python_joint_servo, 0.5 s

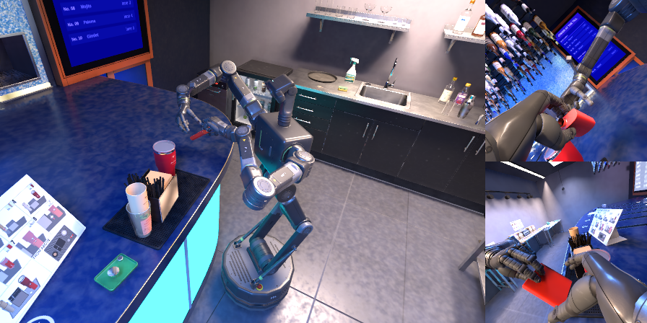R joints -26 130 23 101 16 54 150, 397 -157 263, -42 70 -57, 81 58 12, 93, tips 15 -7 124, 23 100 125, 7 101 126, -10 40 66, -21 39 60. L joints 98 32 -74 134 34 -52 67, 355 -94 271, 48 -56 -67, -32 60 -73, 16, tips 17 -29 124, 24 -61 125, 5 -60 125, -10 -43 55, -22 -42 51. Torso joints 396. Base. Camera 674 1026 948, -34 -73 -59, -92 38 7
right.servo_j([-0.458, 2.276, 0.410, 1.768, 0.279, 0.934, 2.625])
right.gripper.move(0.093)
right.move_thumb(0.015, -0.007, 0.124)
right.move_index(0.023, 0.100, 0.125)
right.move_middle(0.007, 0.101, 0.126)
right.move_ring(-0.010, 0.040, 0.066)
right.move_little(-0.021, 0.039, 0.060)
left.servo_j([1.704, 0.558, -1.288, 2.339, 0.588, -0.910, 1.171])
left.gripper.move(0.016)
left.move_thumb(0.017, -0.029, 0.124)
left.move_index(0.024, -0.061, 0.125)
left.move_middle(0.005, -0.060, 0.125)
left.move_ring(-0.010, -0.043, 0.055)
left.move_little(-0.022, -0.042, 0.051)
torso.move(0.396)
base.move(0.000, 0.000, 0.000)

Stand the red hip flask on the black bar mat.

right.servo_j([-0.459, 2.282, 0.406, 1.714, 0.276, 0.986, 2.637])
right.move_thumb(0.016, -0.007, 0.124)
right.move_index(0.023, 0.101, 0.125)
right.move_ring(-0.010, 0.040, 0.065)
left.servo_j([1.792, 0.548, -1.387, 2.232, 0.867, -0.950, 1.094])
left.gripper.move(0.001)
left.move_thumb(0.018, -0.068, 0.106)
left.move_index(0.021, -0.042, 0.117)
left.move_middle(0.005, -0.042, 0.116)
left.move_ring(-0.010, -0.044, 0.055)
left.move_little(-0.021, -0.041, 0.051)
